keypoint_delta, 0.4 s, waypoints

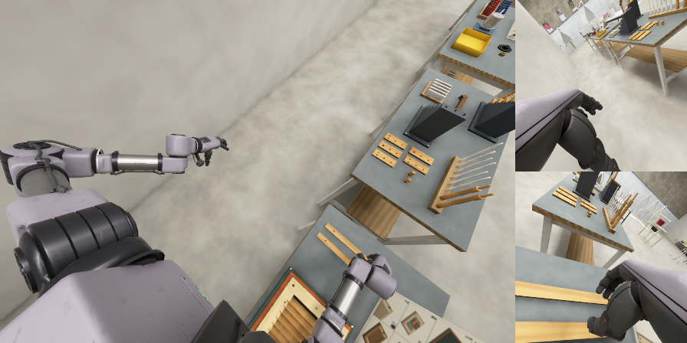R 485 869 -62, -7 100 -1, 94 7 34, 40, tips 15 19 124, 23 74 125, 5 74 125, -11 40 66, -27 37 59. L -188 695 384, 0 100 0, -67 0 -74, 96, tips 15 12 123, 26 -105 124, 5 -106 125, -16 -106 122, -40 -102 103. Base. Camera 954, 0 92 40, 100 0 0

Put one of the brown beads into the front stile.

R498504534525505489501498514t500500500i500500500m500500500r500500500l500500500 L500500500 B500500500
